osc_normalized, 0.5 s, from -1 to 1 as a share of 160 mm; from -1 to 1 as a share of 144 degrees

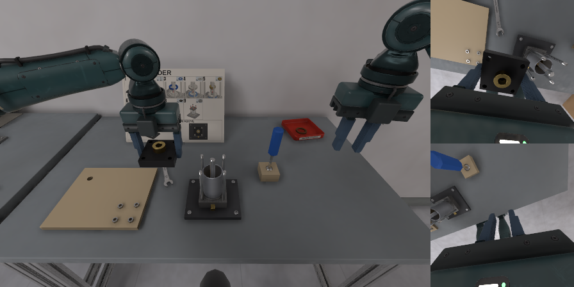R 420 -274 256, 0 0 -100, -17 -99 0, 28. L 462 133 200, -1 0 -100, -1 -100 0, 80. Base. Head 0 38. Camera 116 0 496, 79 0 -62, 0 -100 0

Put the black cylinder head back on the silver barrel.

[0.000, 0.000, 0.000, 0.000, 0.000, 0.000, 0.49, 0.049, -0.669, 0.013, 0.000, 0.000, 0.000, -0.27, 0.000, 0.000, 0.000, 0.000, 0.000]
